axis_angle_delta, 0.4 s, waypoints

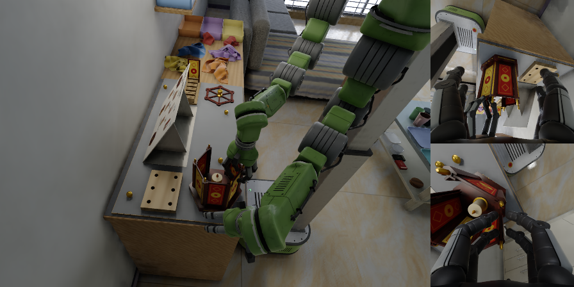R 358 277 1002, -2 2 -100, -86 51 3, 11, tips 18 -13 147, 18 14 146, -18 14 147, -18 -14 146. L 383 436 1005, 11 -48 -87, 97 23 0, 126, tips 18 74 147, 18 -74 147, -18 -74 147, -18 74 147. Base. Camera 475 736 1645, -4 -68 -74, -100 -3 8

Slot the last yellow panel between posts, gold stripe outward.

right position: 2.4 -4.6 4.8; rotation: -0.04 -0.09 -1.00 4.2; gripper: 1.2; thumb: 0.0 -0.1 0.0; index: 0.0 0.1 0.1; middle: 0.0 0.0 0.0; ring: 0.0 0.0 0.0
left position: 0.0 0.0 0.0; thumb: 0.0 0.0 0.0; index: 0.0 0.0 0.0; middle: 0.0 0.0 0.0; ring: 0.0 0.0 0.0
base: 0.0 0.0 0.0
